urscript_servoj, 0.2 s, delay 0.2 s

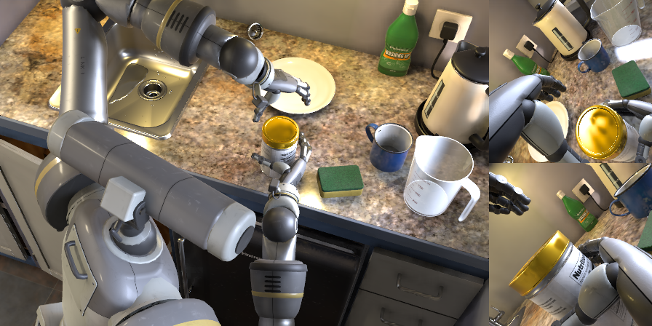R joints 58 6 -51 108 -164 30 -78, 605 211 75, -3 100 0, 100 3 0, 81, tips 13 -22 97, 18 98 100, 3 99 100, -10 99 97, -24 96 80. L joints 4 127 40 125 90 -59 64, 605 212 186, 0 0 -100, -100 0 0, 81, tips 13 19 98, 17 -98 98, 4 -99 100, -10 -99 96, -23 -95 81. Torso joints 145. Camera 137 -519 1137, 28 54 -80, 90 -44 2
servoj([1.0092, 0.1099, -0.8926, 1.8918, -2.8627, 0.5268, -1.3576]) # right
rq_move(0) # right
set_thumb([0.013, -0.022, 0.097]) # right
set_index([0.018, 0.098, 0.100]) # right
set_middle([0.003, 0.099, 0.100]) # right
set_ring([-0.010, 0.099, 0.097]) # right
set_little([-0.024, 0.096, 0.080]) # right
servoj([0.0750, 2.2131, 0.7055, 2.1781, 1.5664, -1.0383, 1.1223]) # left
rq_move(0) # left
set_thumb([0.013, 0.019, 0.098]) # left
set_index([0.017, -0.098, 0.098]) # left
set_middle([0.004, -0.099, 0.100]) # left
set_ring([-0.010, -0.099, 0.096]) # left
set_little([-0.023, -0.095, 0.081]) # left
set_torso([0.145])

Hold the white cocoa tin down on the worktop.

servoj([1.0076, 0.1051, -0.8941, 1.8879, -2.8672, 0.5259, -1.3575]) # right
set_thumb([0.013, -0.021, 0.097]) # right
set_index([0.018, 0.096, 0.100]) # right
set_middle([0.003, 0.096, 0.102]) # right
set_ring([-0.010, 0.097, 0.098]) # right
set_little([-0.024, 0.095, 0.080]) # right
set_middle([0.004, -0.099, 0.099]) # left
set_little([-0.024, -0.096, 0.079]) # left
